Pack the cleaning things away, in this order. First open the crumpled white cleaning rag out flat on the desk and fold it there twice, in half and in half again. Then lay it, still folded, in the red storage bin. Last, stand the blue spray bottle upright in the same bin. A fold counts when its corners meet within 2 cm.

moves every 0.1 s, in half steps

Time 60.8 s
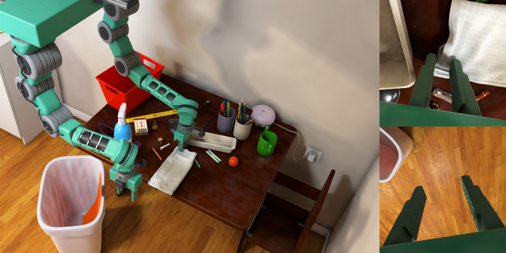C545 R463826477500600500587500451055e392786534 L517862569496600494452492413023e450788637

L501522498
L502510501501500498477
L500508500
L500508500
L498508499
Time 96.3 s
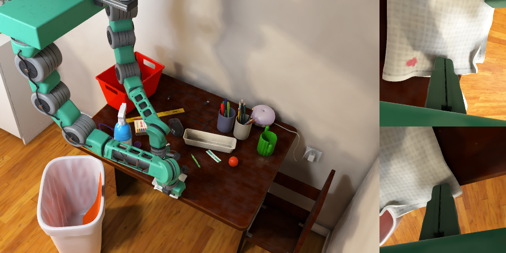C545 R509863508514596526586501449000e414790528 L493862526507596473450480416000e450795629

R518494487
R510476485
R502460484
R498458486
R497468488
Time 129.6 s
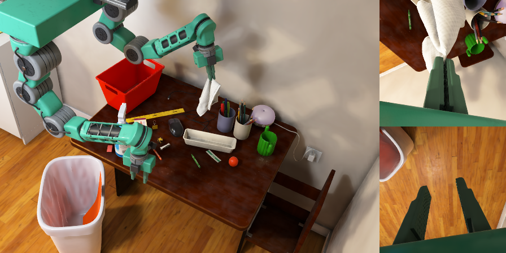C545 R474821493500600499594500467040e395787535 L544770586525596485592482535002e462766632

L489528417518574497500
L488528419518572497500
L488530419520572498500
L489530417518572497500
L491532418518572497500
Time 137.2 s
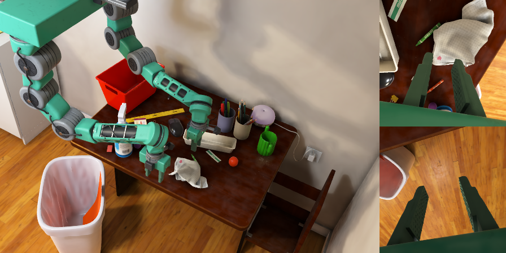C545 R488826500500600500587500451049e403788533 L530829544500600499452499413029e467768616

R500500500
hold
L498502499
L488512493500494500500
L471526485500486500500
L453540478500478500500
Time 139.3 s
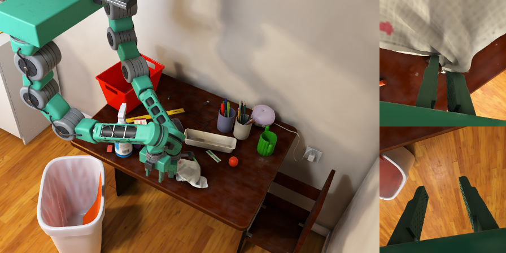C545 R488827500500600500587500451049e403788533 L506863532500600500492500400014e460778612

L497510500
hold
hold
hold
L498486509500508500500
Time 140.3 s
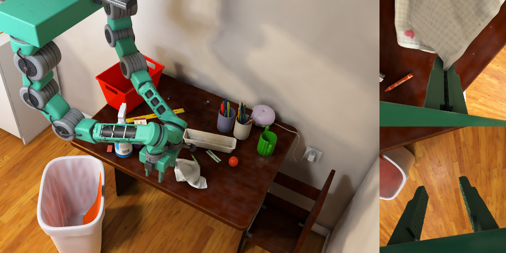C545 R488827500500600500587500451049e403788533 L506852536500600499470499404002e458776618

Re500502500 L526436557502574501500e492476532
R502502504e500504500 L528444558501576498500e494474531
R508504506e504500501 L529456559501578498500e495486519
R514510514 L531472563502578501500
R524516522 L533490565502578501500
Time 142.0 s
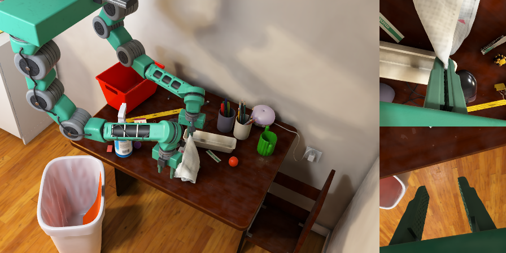C545 R500834511500600500587500451046e410788534 L525841572500600500403500524002e454772633

R506510515502486501500
R512518530504474501489
R514522540506468499500
R515524542504466498484
R515526542504464498500
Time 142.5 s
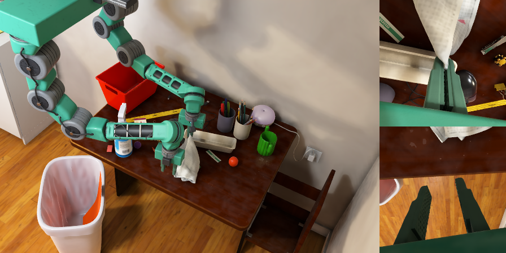C545 R502839518500600503596501472034e411789535 L525841572500600500403500524002e454772633

R518526542504464498491
R519534543503466500500
R518546548503466500497
R518558548503468500500e506504505 Le500486500
R515566542501472498500
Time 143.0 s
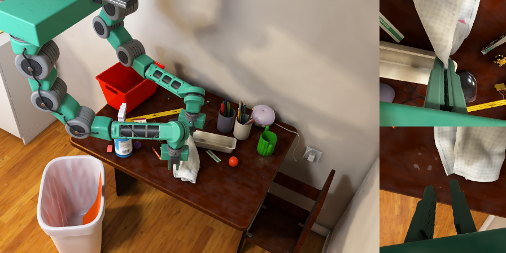C545 R507849530499600505600501503022e414789537 L525841572500600500403500524002e454771633

R510562529501482498500
R506554515501492498500
R502544504
R500536500500500497492
R500522500
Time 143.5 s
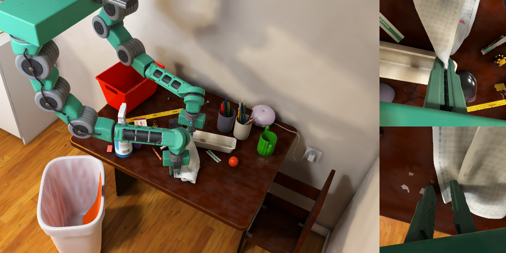C545 R509862534499600506599501512022e416789538 L525841572500600500403500524002e454770633

R497512500500500500478
R494512501
R494514501
L497500500500502500500
R493510499
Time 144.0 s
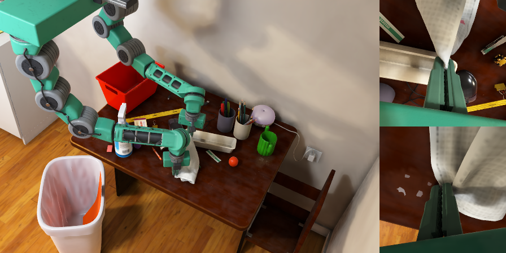C545 R510864534500600505599499512004e416789538 L525841572500600500403500524002e454770633

hold
hold
R491488495499508502500 L500494500
R487466490499516502500 L500486500
R487444484499520502500 L498476499
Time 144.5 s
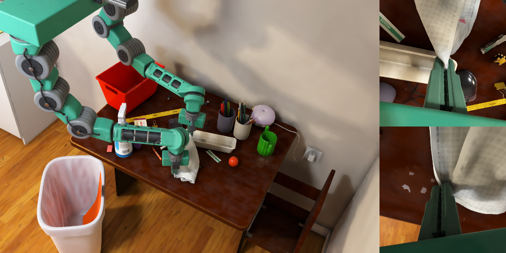C545 R508861534500600505600500506002e414790538 L525840572500600500403500525002e454769633

R489430481499522502500 L497468498500504500500
R486418479498526503500 L497458495500508500500e498504499
R480408477498528503500e497500498 L492450491502510501500e500508497
R477402474496526502500e497502498 L492442488502512501500e501502496
R476400473496526502500e498498499 L492438488501512498500e502496494
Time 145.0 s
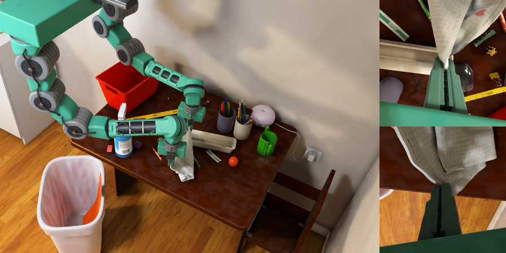C545 R504839528500600503599500484002e411790537 L523828570500600500405500532002e453770633

R474400474496528502500e502494497 L490436490501512498500e501496496
R472400478496528502500e504494498 L486436492500514500500e500496497
R460406486496526499500e504494498 L475436496500514497500e491502505
R448412494495524496500 L462436503498514496500
R439426503495522493500 L453440508498512493500e470504525
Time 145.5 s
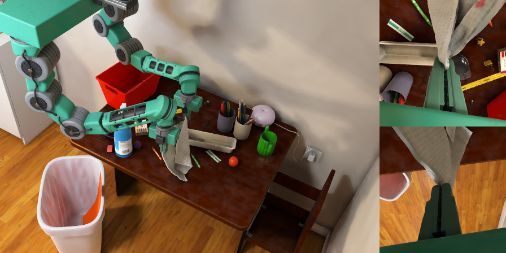C545 R495813523502600499592498461002e407788537 L518811568503600499410503543002e451769635

R437436509495518493500 L450446511496510492500
R453450508496514492500 L460460509498508493500e476508524
R467470507498510496500 L472474506498506496500
R485484503 L489486501
Re478462503 L497494500
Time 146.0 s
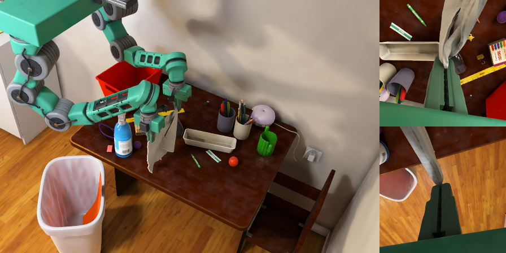C545 R483802525507600496587492451002e395781539 L509801570508600496413509548002e445770640

R500500500
hold
hold
hold
hold
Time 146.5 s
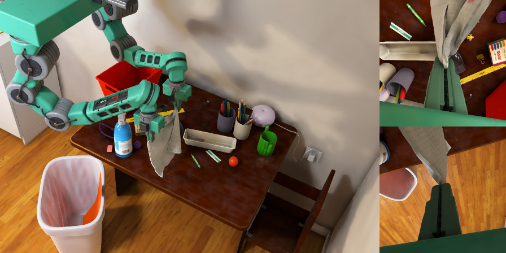C545 R483802525507600496587492451002e395781539 L509801570508600496413509548002e445770640

hold
hold
hold
hold
hold
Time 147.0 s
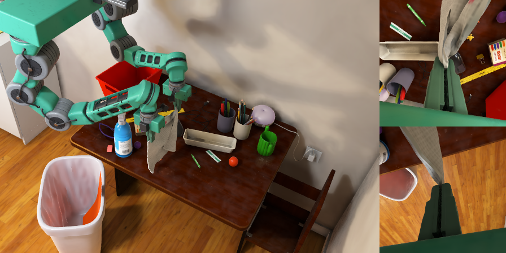C545 R483802525507600496587492451002e395781539 L509801570508600496413509548002e445770640

hold
hold
hold
hold
hold
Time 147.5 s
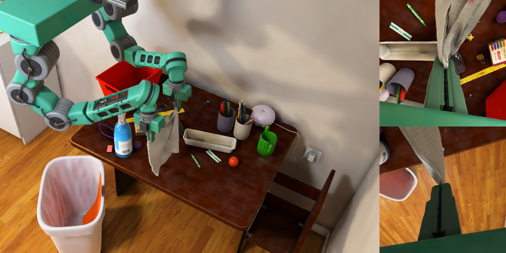C545 R483802525507600496587492451002e395781539 L509801570508600496413509548002e445770640

hold
hold
hold
hold
hold
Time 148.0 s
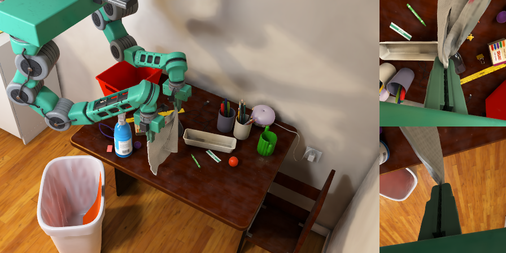C545 R483802525507600496587492451002e395781539 L509801570508600496413509548002e445770640

hold
hold
hold
hold
hold
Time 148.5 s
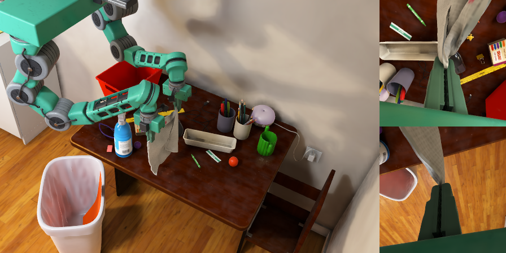C545 R483802525507600496587492451002e395781539 L509801570508600496413509548002e445770640

hold
hold
hold
hold
hold
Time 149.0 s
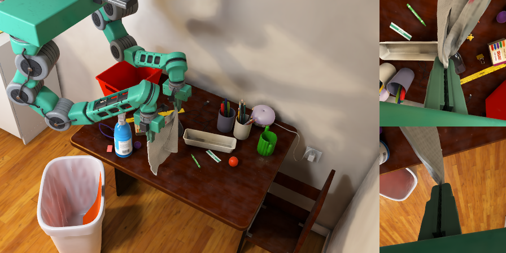C545 R483802525507600496587492451002e395781539 L509801570508600496413509548002e445770640

hold
hold
hold
hold
hold
hold
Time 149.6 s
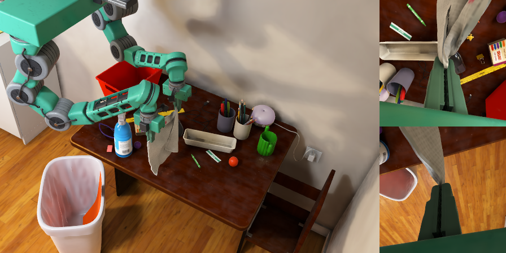C545 R483802525507600496587492451002e395781539 L509801570508600496413509548002e445770640

hold
hold
hold
hold
R500498500498500499500 L500500500496462502500
R497498500 L498500499495424503500
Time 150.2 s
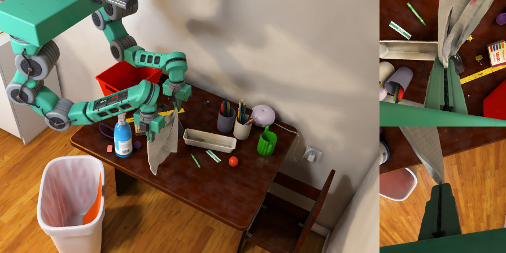C545 R483802525507600496587492451002e395781539 L509801570508600496412509546002e446771640

R497498500e492494501 L498500499493408505500
R497498500501500498500e490488503 L498500499492406504500
R497496500 L498500499492404504500
L498500499495406503500
R498498499 L500500500495408503500e502504497
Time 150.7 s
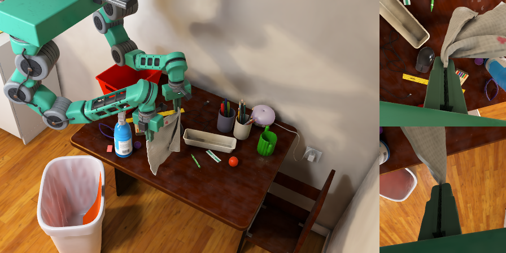C545 R482801525508600496587491451002e393780539 L508801570508600495407505463002e447776638

L500500500493406505500e499498502
L499500502492406504500e498500503
L500500503492406504500e499502502
L499500502493406505500e500500500
L499500502493404505500e500500500
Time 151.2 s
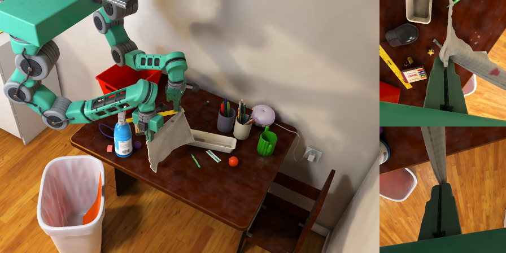C545 R482801525508600496587491451002e393780539 L508801570507600496476497403002e447776639

L500500503493406502500e498500503
R500500500 L500500503493406502500e496496505
L502500504495404503500
L503500505493404505500e499500502
L503500505495404503500e498498503
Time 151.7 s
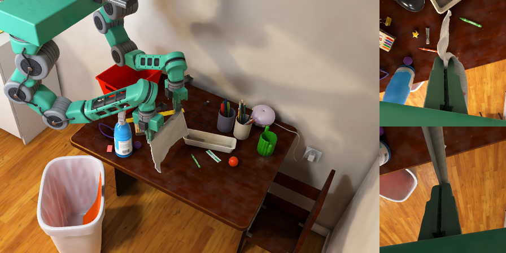C545 R483801526508600496587491452002e393780539 L508801570507600495558492419002e446776639

L502500507495412503500
L503500505497442500500
L505500507
hold
hold
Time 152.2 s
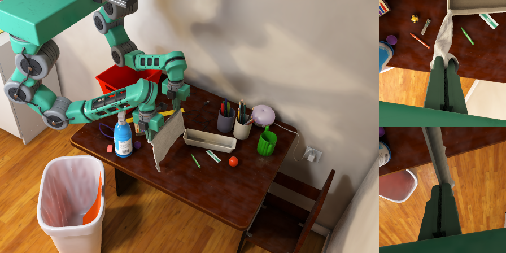C545 R483801526508600497587491452002e393780539 L508801571507600495587491451002e446777639

hold
hold
hold
hold
hold
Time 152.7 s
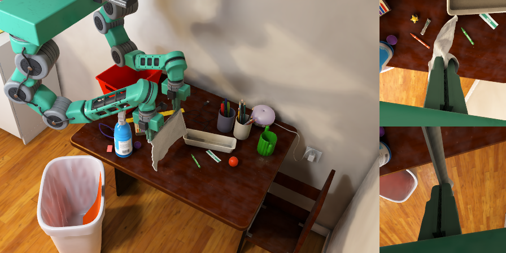C545 R483801526508600497587491452002e393780539 L508801571507600495587491451002e446777639

hold
hold
hold
hold
hold
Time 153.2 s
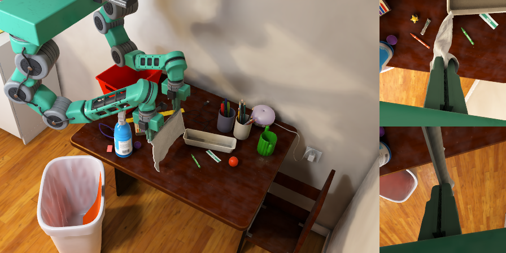C545 R483801526508600497587491452002e393780539 L508801571507600495587491451002e446777639

hold
hold
hold
hold
hold
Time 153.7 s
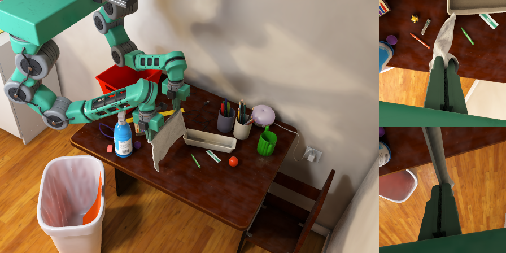C545 R483801526508600497587491452002e393780539 L508801571507600495587491451002e446777639

hold
hold
hold
R490506497 L495516506
R483510499496502502500 L487530507
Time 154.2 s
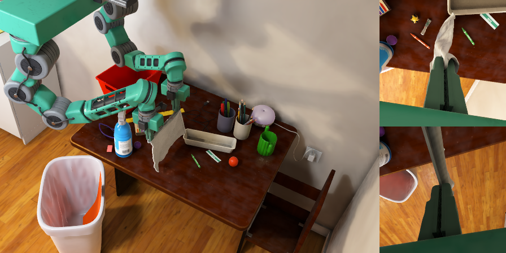C545 R482801526508600497587491452002e393780539 L507803571507600495587491451002e446777639

R476512501 L481540508503498500500
R479512501 L483540505
R487520497e482502503 L492544501
R498528493498502503500e492500501 L501548496503500500500
R514538486e508502499 L517550491e506510492
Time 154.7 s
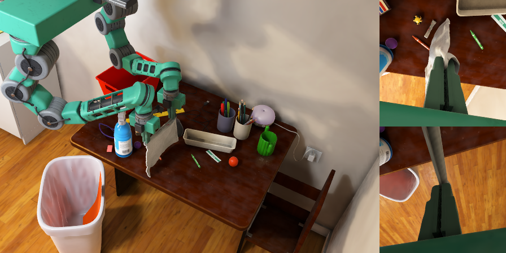C545 R479807527507600495587492451002e389781540 L504814570507600496587492451002e443783642

R527544478499500504500 L531548487504500501500
R536548475500500503500 L538548484503500502500
R541550471500500503500 L541550481
R544552471 L542548482502500501500
R546554468500500503500 L544546484502500501500
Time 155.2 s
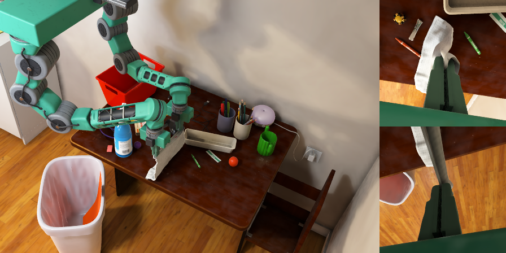C545 R489820521504600497587495451002e397784538 L513826565504600498587496452002e449784636

R549556467 L543546481502500501500
R550558466 L543546481502500501500
R551558464500502500500 L545546482502500501500
R551558464500502503500 L545546482502500501500
R551556464 L543544481
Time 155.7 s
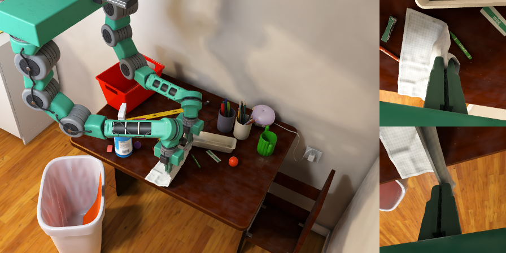C545 R503835513501600498587498451002e410785535 L524838559502600499587498451002e457785628

R551558464499500502500 L545544482503500500500
R551560464 L544546484502500501500
R551556464500500500500 L545544482502500501500
R549556465 L544546484
R546552465 L545544482
